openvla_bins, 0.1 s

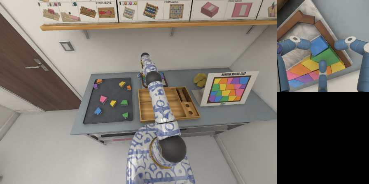R 64 -133 965, 3 63 78, -48 -67 56, 50, tips 0 -33 134, 28 16 134, -28 16 134. Base. Camera 744, 0 -61 -79

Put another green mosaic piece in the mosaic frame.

124 137 120 128 130 130 89 128 128 128 128 128 128 128 128 128 128 128 128
